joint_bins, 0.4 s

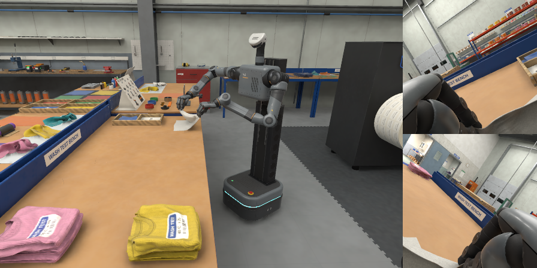R joints -7 90 -24 111 -52 -6 138, 549 -311 117, 45 20 -87, 86 18 48, 0, tips 15 42 124, 24 51 125, 6 47 125, -13 47 121. L joints 16 13 -53 112 -25 -60 59, 525 -92 118, 43 -29 -86, -86 17 -49, 0, tips 16 -41 124, 24 -51 125, 6 -48 125, -13 -48 121. Torso joints 649. Base. Camera 1475 1349 606, -52 -78 -35, -83 56 1

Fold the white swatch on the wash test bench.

237 146 52 104 136 187 142 0 129 131 126 128 126 126 128 127 127 128 128 128 163 121 126 140 154 60 145 0 128 128 128 128 128 128 128 128 128 128 128 128 128 128 128 128
